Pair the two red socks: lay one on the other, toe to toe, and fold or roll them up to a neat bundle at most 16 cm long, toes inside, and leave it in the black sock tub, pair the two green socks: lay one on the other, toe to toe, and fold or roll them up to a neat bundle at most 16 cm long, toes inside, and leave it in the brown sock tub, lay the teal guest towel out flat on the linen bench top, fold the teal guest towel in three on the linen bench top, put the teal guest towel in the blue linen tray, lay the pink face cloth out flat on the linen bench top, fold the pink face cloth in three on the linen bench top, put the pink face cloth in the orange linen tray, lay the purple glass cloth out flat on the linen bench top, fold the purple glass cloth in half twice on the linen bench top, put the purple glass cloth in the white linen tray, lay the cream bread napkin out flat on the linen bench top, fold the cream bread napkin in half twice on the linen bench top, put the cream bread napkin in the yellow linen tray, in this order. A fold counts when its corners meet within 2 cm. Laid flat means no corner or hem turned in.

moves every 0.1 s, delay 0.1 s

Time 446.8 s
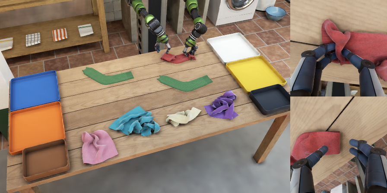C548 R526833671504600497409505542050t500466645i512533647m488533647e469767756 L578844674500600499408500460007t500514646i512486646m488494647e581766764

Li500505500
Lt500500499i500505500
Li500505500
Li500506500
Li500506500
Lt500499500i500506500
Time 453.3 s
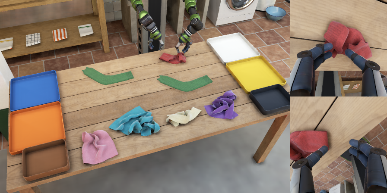C548 R513828676504600498409505542050t500466645i512533647m488533647e469764766 L563829668486599494409484461029t500524646i512478647m488477647e580766764

L539488511499500502500
L540491512499500503500
L541494513499500503500
L540496514499500503500
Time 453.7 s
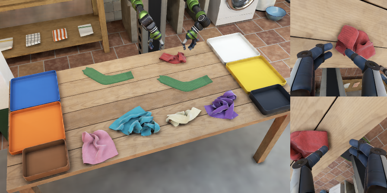C548 R513828676504600498409505542050t500466645i512533647m488533647e469764766 L575824671483598492410481461029t500524646i512478647m488477647e582766767

L538497513499500503500
L534498513499500503500
L528499511
L522500508499500502500
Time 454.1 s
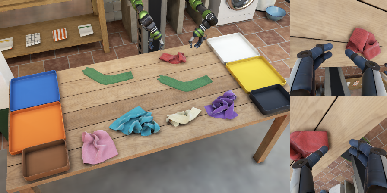C548 R513828676504600497409505542050t500466645i512533647m488533647e469764766 L587823675479597491411477461029t500524646i512478647m488477647e584766768

L514500505
hold
hold
L500499501
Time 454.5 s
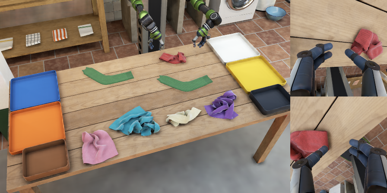C548 R513828676504600497409505542050t500466645i512533647m488533647e469764766 L593824677477597490411475461029t500524646i512478647m488477647e586766768

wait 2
R504500500500500499500
R508500498
R513501496499499498500
R517502494498499497500
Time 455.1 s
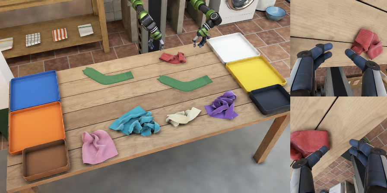C548 R514828675505600498409505542050t500466645i512533647m488533647e469764766 L593823677477597490411475461029t500524646i512478647m488477647e586766768

R520504493498499496500
R521505493498500496500
R520507493498500496500
R519509493498499496500
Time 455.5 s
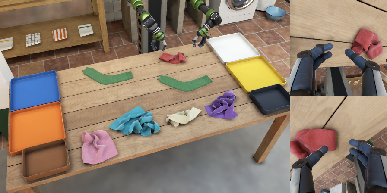C548 R520829673508600496409509541050t500466645i512533647m488533647e468765763 L593823677477597490411475461029t500524646i512478647m488477647e586766768

R518512493498499495500
R516515495498499494500
R511518496497499495500
R508520497497500495500
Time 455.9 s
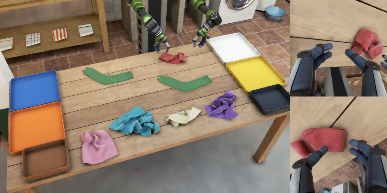C548 R526833671513599494409514540050t500466645i512533647m488533647e469766759 L593823677477597490411475461029t500524646i512478647m488477647e586766768

R505521499
R502520500499500497500
R501517501499500498500
R500513500
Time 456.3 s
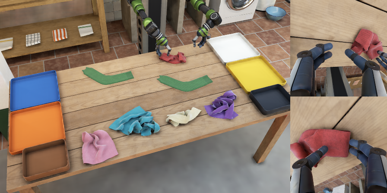C548 R529840670517598492410519539050t500466645i512533647m488533647e469766758 L593823677477597490411475461029t500524646i512478647m488477647e586766768

hold
R499503500
hold
hold
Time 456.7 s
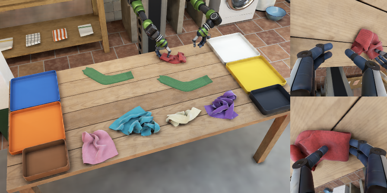C548 R529843670518598491410520539050t500466645i512533647m488533647e470766757 L593823677477597490411475461029t500524646i512478647m488477647e586766768

hold
R500500501
hold
Rt500504500i500496500m500496500
Rt500505500i500495500m500495500
R500501501501500502500t500505500m500495500
R500501500502500503500t500505500i500495500m500495500
R500502500502500505500t500505500i500495500m500495500
